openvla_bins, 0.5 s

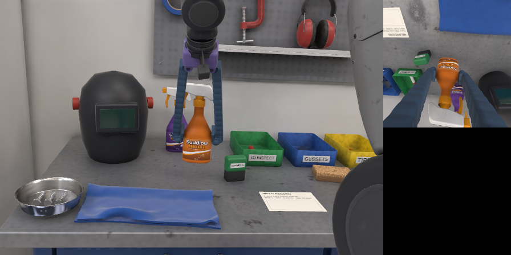R 17 18 1013, -1 64 77, -100 -6 4, 78. Camera 435, 5 -96 -28

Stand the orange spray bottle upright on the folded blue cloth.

87 146 53 128 144 132 92
